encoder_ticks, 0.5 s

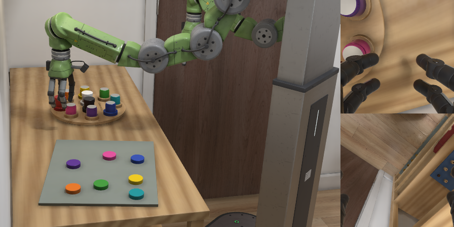R joints -17 -37 91 64 105 165 32, 410 -97 140, 0 0 -100, 0 100 0, 126, tips 18 -74 147, 18 74 147, -18 74 147, -18 -74 147. L joints 35 23 36 52 124 144 27, 514 499 95, 1 0 -100, -48 88 -1, 44, tips 18 30 146, 18 -30 146, -18 -30 147, -18 30 147. Torso joints 678. Base. Camera -798 1706 802, 54 -75 -39, -80 -60 5
1856,1632,3080,2779,3239,3926,2408,126,18,-74,147,18,74,147,-18,74,147,-18,-74,147,2446,2308,2456,2644,3456,3683,2354,44,18,30,146,18,-30,146,-18,-30,147,-18,30,147,678,0,0,2048

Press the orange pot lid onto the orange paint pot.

1856,1633,3078,2779,3240,3926,2408,126,18,-74,147,18,74,147,-18,74,147,-18,-74,147,2610,2240,2524,2651,3426,3713,2215,44,18,30,146,18,-30,146,-18,-30,146,-18,29,146,678,0,0,2048
